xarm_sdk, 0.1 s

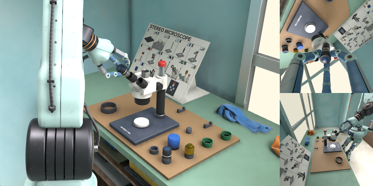R 483 233 268, 65 -27 -71, 73 -1 68, 23, tips 0 -21 146, 15 10 146, -17 11 146. Base. Camera -373 -405 701, 75 49 -44, 55 -84 1
arm.set_servo_cartesian([483.4, 233.0, 268.4, 136.2, 11.3, 78.8])
arm.set_gripper_position(140)
arm.move_thumb(0.0, -21.4, 146.0)
arm.move_index(15.0, 9.6, 145.7)
arm.move_middle(-16.6, 11.1, 146.2)
base.move(0.0, 0.0, 0.0)

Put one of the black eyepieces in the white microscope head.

arm.set_servo_cartesian([486.8, 229.7, 262.9, 135.6, 11.3, 78.7])
arm.set_gripper_position(52)
arm.move_thumb(0.0, -5.3, 138.8)
arm.move_index(-1.1, 1.2, 137.4)
arm.move_middle(2.6, -1.9, 134.7)
